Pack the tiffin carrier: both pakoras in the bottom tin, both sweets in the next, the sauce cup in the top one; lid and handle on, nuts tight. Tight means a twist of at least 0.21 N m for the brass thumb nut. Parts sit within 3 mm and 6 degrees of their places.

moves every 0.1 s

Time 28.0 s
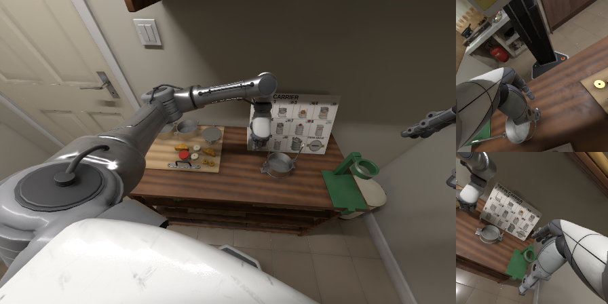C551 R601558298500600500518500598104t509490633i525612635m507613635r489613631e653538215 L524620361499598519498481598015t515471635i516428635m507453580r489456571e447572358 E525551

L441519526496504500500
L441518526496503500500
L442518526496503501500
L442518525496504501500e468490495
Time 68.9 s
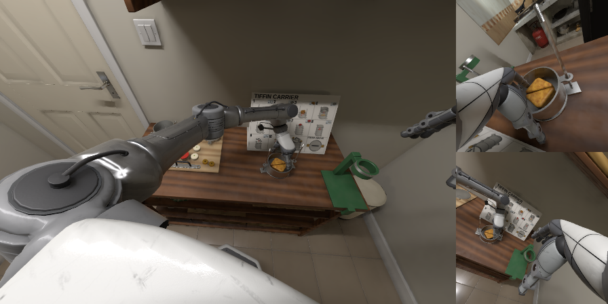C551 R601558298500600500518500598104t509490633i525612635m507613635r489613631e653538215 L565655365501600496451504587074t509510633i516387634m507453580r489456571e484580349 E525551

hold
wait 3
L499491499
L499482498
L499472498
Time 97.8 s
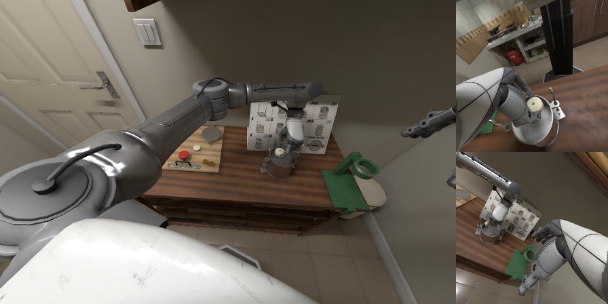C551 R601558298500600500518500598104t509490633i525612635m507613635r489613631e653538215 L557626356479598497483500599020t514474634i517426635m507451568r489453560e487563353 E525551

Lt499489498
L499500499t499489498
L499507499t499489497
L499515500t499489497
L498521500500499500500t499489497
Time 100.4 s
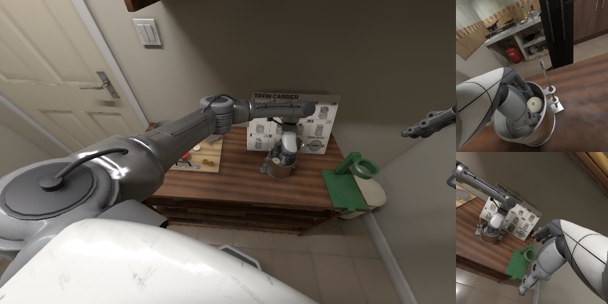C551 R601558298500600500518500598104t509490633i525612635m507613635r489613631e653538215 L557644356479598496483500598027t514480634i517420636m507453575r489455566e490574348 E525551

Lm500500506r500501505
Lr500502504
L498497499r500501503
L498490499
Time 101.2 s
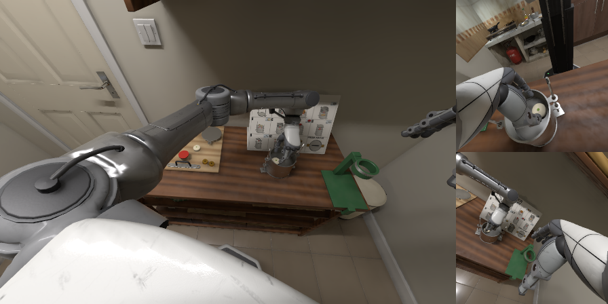C551 R601558298500600500518500598104t509490633i525612635m507613635r489613631e653538215 L557633356479598497483500598027t514480634i516419636m507453580r489456571e488568351 E525551

L486455503500500499500
L474454507500500497500
L462457512500500495500
L451472516500500494500e446489514
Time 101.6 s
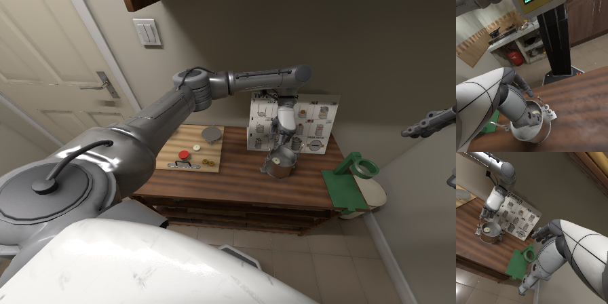C551 R601558298500600500518500598104t509490633i525612635m507613635r489613631e653538215 L545614360485599498483499599027t514480634i516419636m507453580r489456571e473559358 E525551

L444491518500500494500e443496510
L441506518500500494500e441503505
L441514518500500494500e442508500
L441517519500500493500e446510497
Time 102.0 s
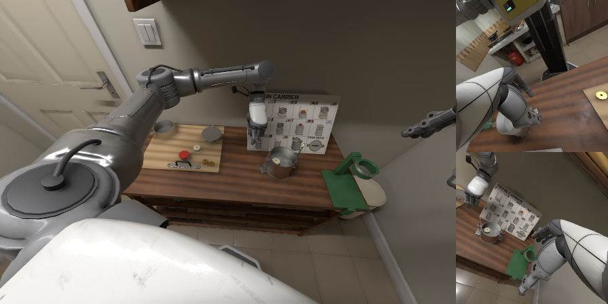C551 R601558298500600500518500598104t509490633i525612635m507613635r489613631e653538215 L522617368495600499483500598027t514480634i516419636m507453580r489456571e448559360 E525551

L441518519500500493500e449509494
L441518518501500494500e451507491
L441518518501500494500e454505489
L442517518501500494500e457504487
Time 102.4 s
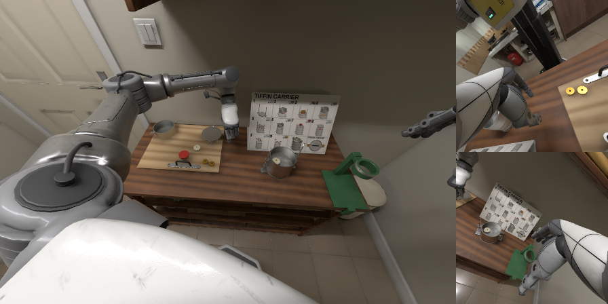C551 R601558298500600500518500598104t509490633i525612635m507613635r489613631e653538215 L501624375504600500483500599027t514480634i516419636m507453580r489456571e425561356 E525551

L442517518501500493500e462503487
L442518518501501493500
L443518518502500494500
L448516516502500495500
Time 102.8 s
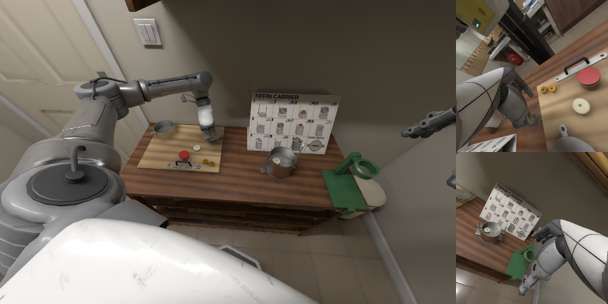C551 R601558298500600500518500598104t509490633i525612635m507613635r489613631e653538215 L474633384515599503483500599027t514480634i516419636m507453580r489456571e409562350 E525551

L454513514501500495500
L466509510501500496500
L478506506501500498500
L490503503
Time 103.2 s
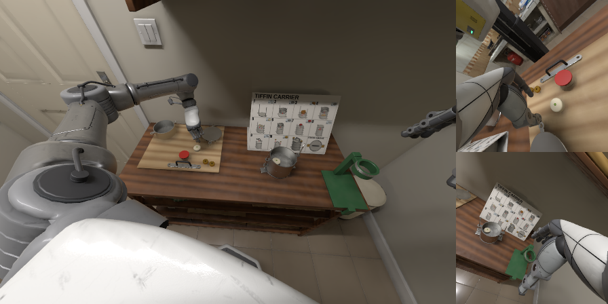C551 R601558298500600500518500598104t509490633i525612635m507613635r489613631e654538215 L462637388521598503483500599027t514480634i516419636m507453580r489456571e402564346 E525551

hold
hold
hold
hold
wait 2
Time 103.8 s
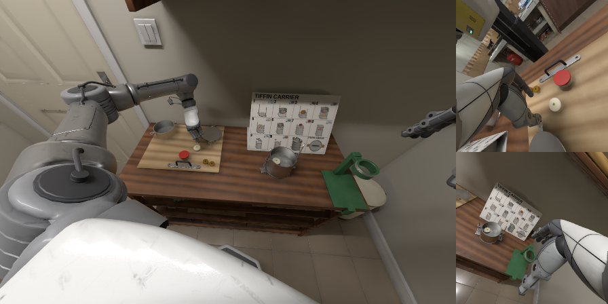C551 R601558298500600500518500598104t509490633i525612635m507613635r489613631e653538215 L462637388520598503483500599027t514480634i516419636m507453580r489456571e402564346 E525551

hold
L501499498
hold
hold
hold
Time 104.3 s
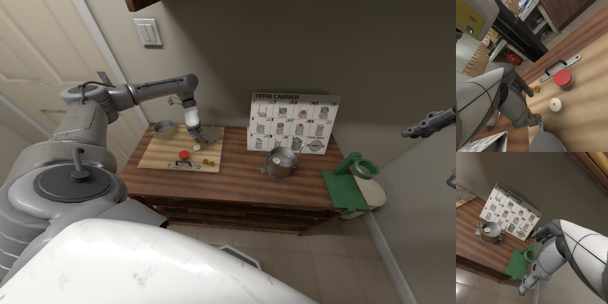C551 R601558298500600500518500598104t509490633i525612635m507613635r489613631e653538215 L462637388520598503483500599027t514480634i516419636m507453580r489456571e402564346 E525551

L496506498t500503500i500497500e502502501
L492515496t499504500i500496500e500504499
L490523495500500499500i500496500
L490527495
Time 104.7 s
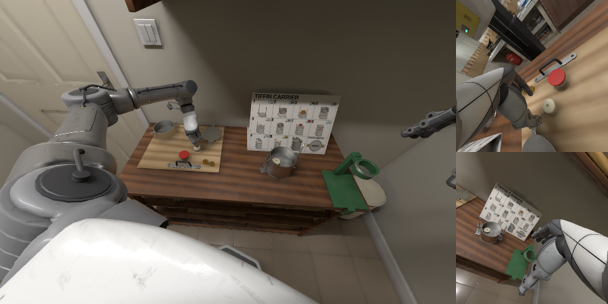C551 R601558298500600500518500598104t509490633i525612635m507613635r489613631e653538215 L459645387521598503483500599033t513483634i516415636m507453580r489456571e401565345 E525551

L492527496
L496523498
L499519498
L500515499
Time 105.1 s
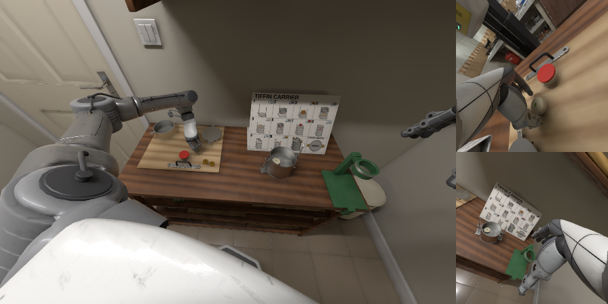C551 R601558298500600500518500598104t509490633i525612635m507613635r489613631e653538215 L458654386521598503483501599033t513483634i516415636m507453580r489456571e402571344 E525551

L499509499
hold
hold
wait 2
Lt501495500i500504500
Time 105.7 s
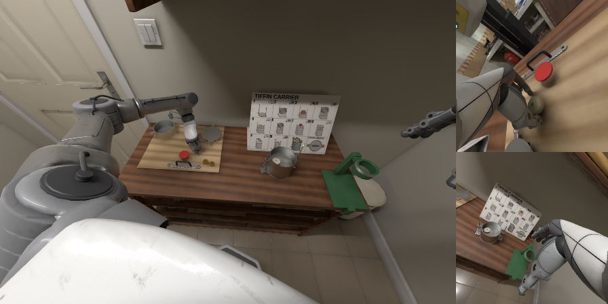C551 R601558298500600500518500598104t509490633i525612635m507613635r489613631e653538215 L457656386521598503483500599033t513483634i516415636m507453580r489456571e403573344 E525551

Lt501492500i500507500
Lt502489500i500510500
Lt501491500i500506500
Lt500497500i500506500
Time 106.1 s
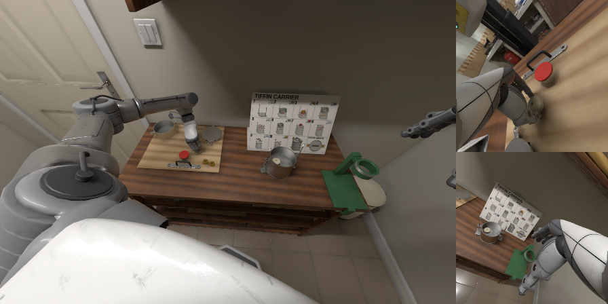C551 R601558298500600500518500598104t509490633i525612635m507613635r489613631e653538215 L457656386521598503483500599020t515474634i516423636m507453580r489456571e403573344 E525551

Lt500500499i501504499
Lt500496498i501508498m500500498r500500498
Lt500490497i501511497m500500496r500500497
Lt501488498r500500497
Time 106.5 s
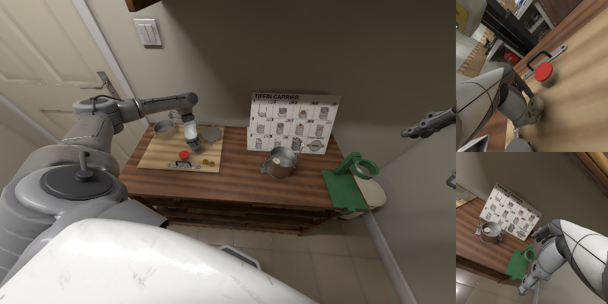C551 R601558298500600500518500598104t509490633i525612635m507613635r489613631e653538215 L457656386521598503483500599019t514475634i517425635m507453578r489456569e403573344 E525551

Lt501488498m500500496r500500497
L501495499t500489498m500500497r500500497
L501489498t501489498m500500497r500500497
L506484497t501489498m500500497r500500497
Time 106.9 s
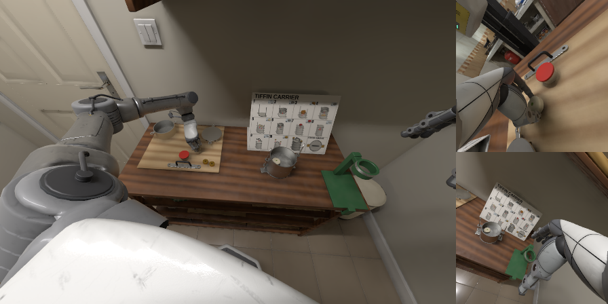C551 R601558298500600500518500598104t509490633i525612635m507613635r489613631e653538215 L458655386521598503483500599019t515474634i516425635m507453574r489456566e402572344 E525551

L515481495t501489498m500500497r500499497e504490506
L528478492t501489498i502510498m500500497r500499497e508490508
L541476489t501490498m500500497r500499497
L549476486t500490498m500499497r500499498
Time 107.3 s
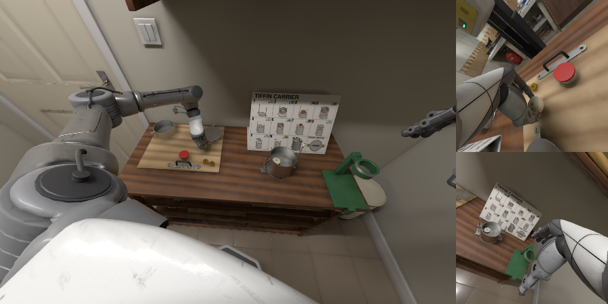C551 R601558298500600500518500598104t509490633i525612635m507613635r489613631e653538215 L469645383521598504483500599019t515474634i517425635m507453570r489455562e404567346 E525551

L552476485t501490498
L552475486t501490498m500499499r500498499
L552475485t501490498m500499499
L552475485t501490498e530495514
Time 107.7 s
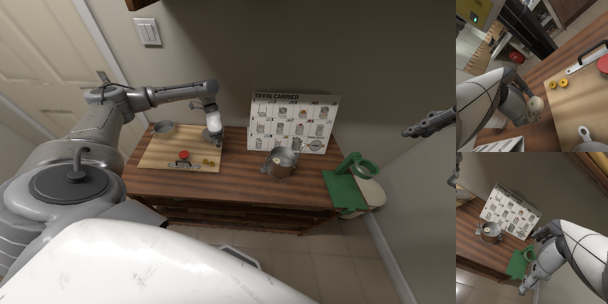C551 R601558298500600500518500598104t509490633i525612635m507613635r489613631e653538215 L491635378520598504483500599019t515474634i517425635m507452568r489453560e413567351 E525551

L552475486t501490498
L552475486
L552475485
L552475485
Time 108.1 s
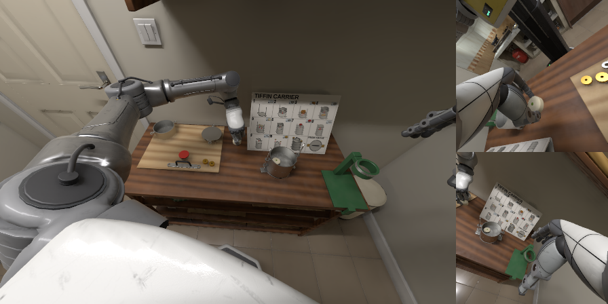C551 R601558298500600500518500598104t509490633i525612635m507613635r489613631e653538215 L510627373520598503483500599020t515474634i517425635m507451567r489453560e426565356 E525551

L552475485e542493510
L551475486e544491509
L551476486e546492507
L551483485e547496504
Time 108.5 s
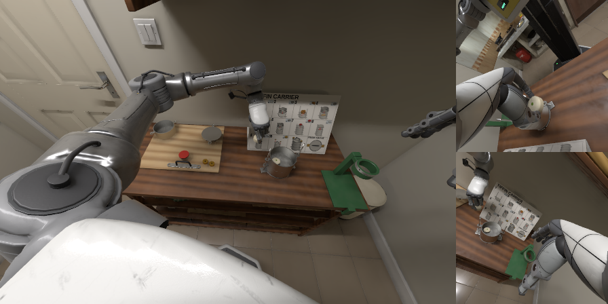C551 R601558298500600500518500598104t509490633i525612635m507613635r489613631e653538215 L535615366520598503483500599020t515474634i517425635m507451567r489453560e444562360 E525551

L551493486
L547505487
L541517488
L536523490
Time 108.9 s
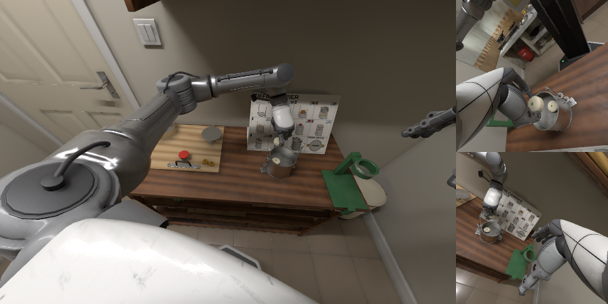C551 R601558298500600500518500598104t509490633i525612635m507613635r489613631e653538215 L556617361520598503483500599020t515474634i517425635m507451567r489453560e462564359 E525551

L532524491
L526520492e530509492
L518514494
L509508497501500500500
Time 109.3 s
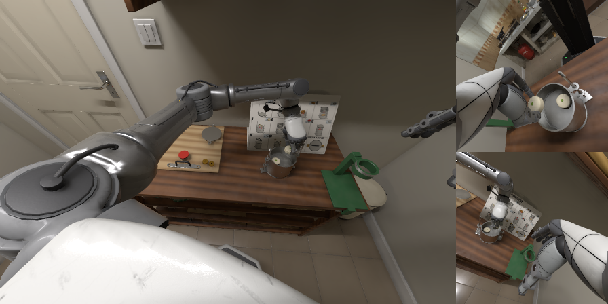C551 R601558298500600500518500598104t509490633i525612635m507613635r489613631e653538215 L567625358520598503483501599020t515474634i517425635m507451567r489453560e474568356 E525551

L502503498
hold
L498499500
L498499500500500499500
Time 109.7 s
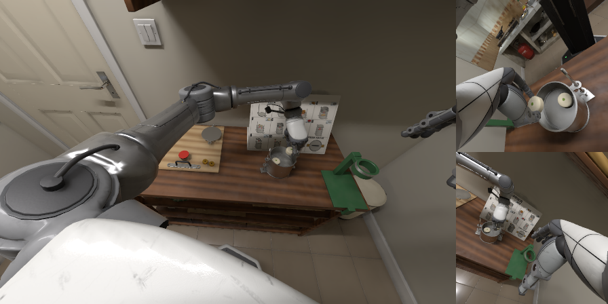C551 R601558298500600500518500598104t509490633i525612635m507613635r489613631e653538215 L569626357520598503484500599020t515474634i517425635m507451567r489453560e476568355 E525551

hold
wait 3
L498499500
L497499500
hold
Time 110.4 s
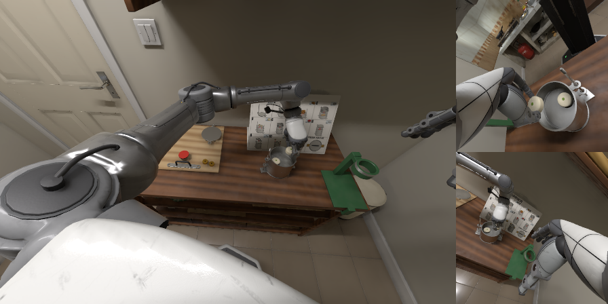C551 R601558298500600500518500598104t509490633i525612635m507613635r489613631e653538215 L568626358520598503484500599020t515474634i517425635m507451567r489453560e475568356 E525551

hold
hold
L499507500
L499516501
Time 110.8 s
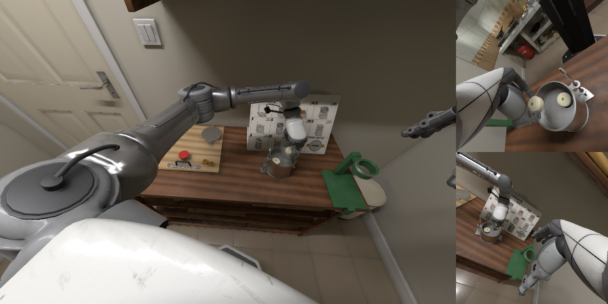C551 R601558298500600500518500598104t509490633i525612635m507613635r489613631e653538215 L568627358520598503484500599020t515474634i517425635m507451567r489453560e475569355 E525551

L499522501
L499524500
L498525499
L498524499
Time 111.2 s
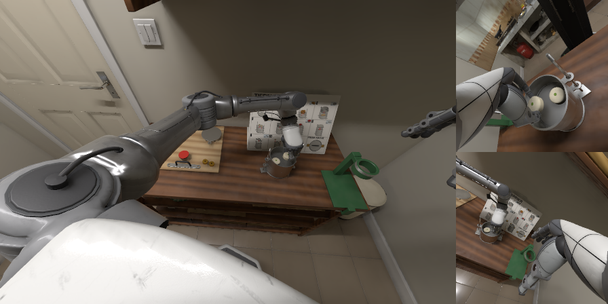C551 R601558298500600500518500598104t509490633i525612635m507613635r489613631e653538215 L568638358520598503484500599020t515474634i517425635m507451567r489453560e477575353 E525551

L498519500e507507496
L499513499
L499505499
hold
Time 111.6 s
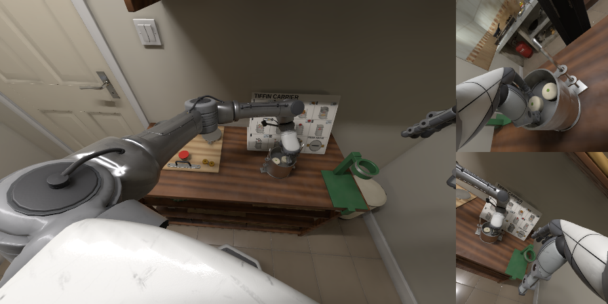C551 R601558298500600500518500598104t509490633i525612635m507613635r489613631e653538215 L568644358520598503484500599020t515474634i517425635m507451567r489453560e478577352 E525551

L498499500
hold
Lt502492499i500507499
Lt501497500i500503500
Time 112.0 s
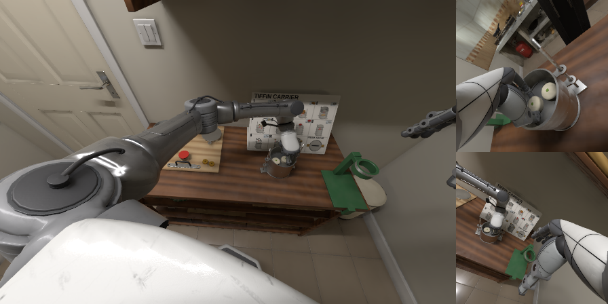C551 R601558298500600500518500598104t509490633i525612635m507613635r489613631e653538215 L568644358520598503484500599020t515474634i517425635m507451567r489453560e478577352 E525551

Lt500501500i501500500
L499499499i501500500
Lt500501500i500499500
Lt500501500
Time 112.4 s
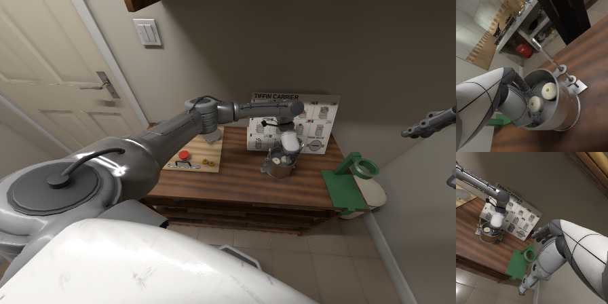C551 R601558298500600500518500598104t509490633i525612635m507613635r489613631e653538215 L568644358520598503484500599022t514476634i517423636m507451567r489453560e478577352 E525551

Lt500503500i500497500
Li500497500
Lt500503500m500501503r500501502
Lm500502507r500503506
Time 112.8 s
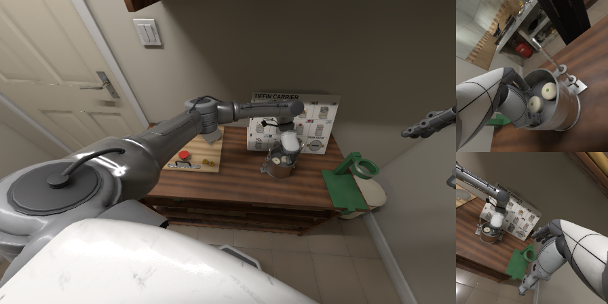C551 R601558298500600500518500598104t509490633i525612635m507613635r489613631e653538215 L568644358520598503484500599026t514479634i517420636m507452569r489454561e478577352 E525551

Li500499500m500502508r500503507
Li499499500m500501508r500502507
Lm499500506r500501505
hold
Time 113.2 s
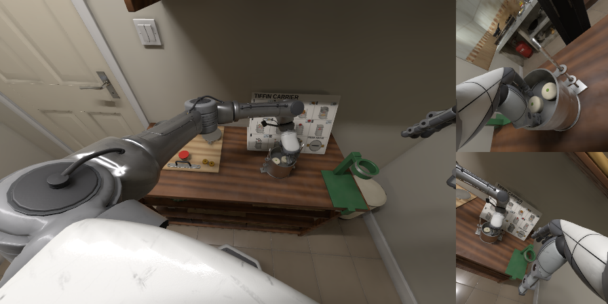C551 R601558298500600500518500598104t509490633i525612635m507613635r489613631e653538215 L568644358520598503484500599027t514479634i516419636m507454579r489457570e478577352 E525551

Lr500500502
hold
L499497499
L499490499
L498480500
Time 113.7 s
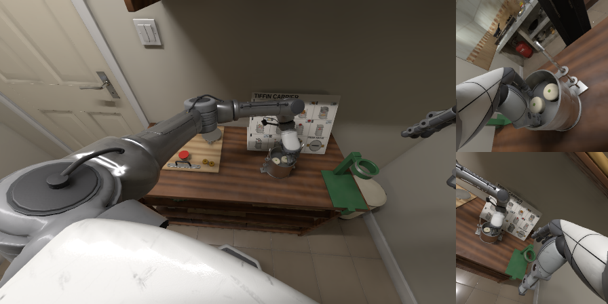C551 R601558298500600500518500598104t509490633i525612635m507613635r489613631e653538215 L568643358520598503484500599027t514479634i516419636m506454579r489457571e478577352 E525551

L498466500m500499501
L499456499
L499451499e498475507
L499453499e500475506
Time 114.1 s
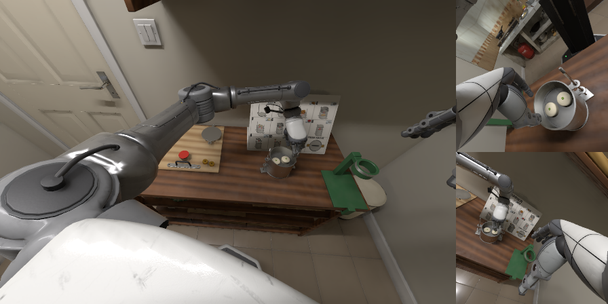C551 R601558298500600500518500598104t509490633i525612635m507613635r489613631e653538215 L568624358521598504483500599027t514479634i516419636m506453580r489457571e475569355 E525551

L499461500e502479504
L499474499e503486502
L498487500
L498495500
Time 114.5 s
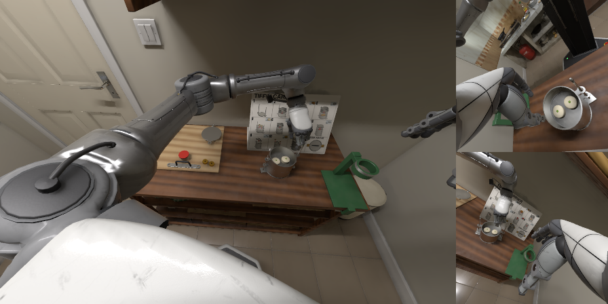C551 R601558298500600500518500598104t509490633i525612635m507613635r489613631e653538215 L568615358521598504484500599027t514479634i516419636m506453580r489457571e475562357 E525551

hold
hold
hold
L499509499t500501500i500499500
L499520499
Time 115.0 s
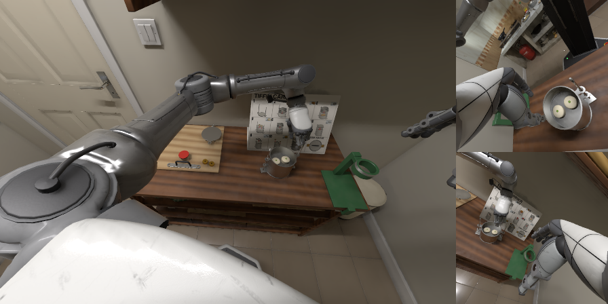C551 R601558298500600500518500598104t509490633i525612635m507613635r489613631e653538215 L568616358520598503484500599028t514479634i516419636m506453580r489457571e475563357 E525551

L498532499
L498538500
L498539500
L499534499e507516494
